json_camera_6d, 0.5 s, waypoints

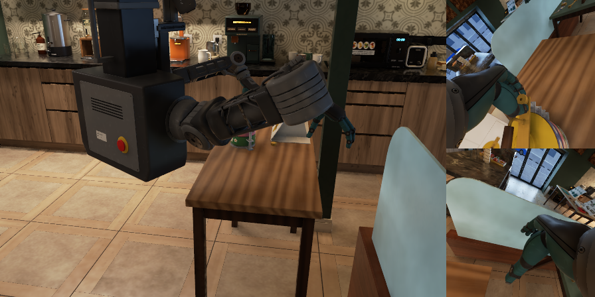R 314 -33 1103, 5 87 50, 90 18 -39, 96, tips 15 -12 123, 21 106 124, 4 106 125, -13 107 122. L 126 -177 1660, 0 93 37, -75 -25 61, 20, tips 16 -29 124, 24 -64 126, 6 -64 125, -10 -43 56. Base. Camera 1438, 0 -93 -38
{"right": {"position": [0.314, -0.033, 1.103], "rotation": [0.425, -0.469, 0.774, 0.904, 0.176, -0.390], "gripper": 0.096, "thumb": [0.015, -0.012, 0.123], "index": [0.021, 0.106, 0.124], "middle": [0.004, 0.106, 0.125], "ring": [-0.013, 0.107, 0.122]}, "left": {"position": [0.126, -0.177, 1.660], "rotation": [-0.659, 0.280, -0.698, -0.752, -0.248, 0.611], "gripper": 0.020, "thumb": [0.016, -0.029, 0.124], "index": [0.024, -0.064, 0.126], "middle": [0.006, -0.064, 0.125], "ring": [-0.010, -0.043, 0.056]}, "base": [0.000, 0.000, 0.000]}

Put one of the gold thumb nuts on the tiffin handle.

{"right": {"position": [0.313, -0.033, 1.103], "rotation": [0.425, -0.469, 0.774, 0.904, 0.176, -0.390], "gripper": 0.096, "thumb": [0.015, -0.012, 0.123], "index": [0.021, 0.106, 0.124], "middle": [0.004, 0.106, 0.125], "ring": [-0.013, 0.107, 0.122]}, "left": {"position": [0.123, -0.178, 1.659], "rotation": [-0.271, 0.358, -0.894, -0.963, -0.109, 0.248], "gripper": 0.027, "thumb": [0.016, -0.024, 0.124], "index": [0.023, -0.068, 0.125], "middle": [0.006, -0.068, 0.125], "ring": [-0.010, -0.043, 0.056]}, "base": [0.000, 0.000, 0.000]}
